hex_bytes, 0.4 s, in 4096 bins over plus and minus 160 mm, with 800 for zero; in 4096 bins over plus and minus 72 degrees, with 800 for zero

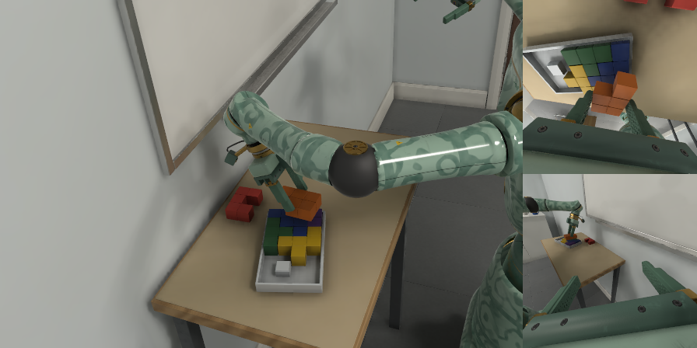R 399 584 1474, -87 28 -41, -48 -26 84, 110. L -12 747 920, 39 91 -18, 45 -2 89, 59. Base. Camera 1600, -7 59 80, 99 11 0

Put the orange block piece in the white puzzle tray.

8008008008008008000007676F88518CB7FC9A88F0800800800
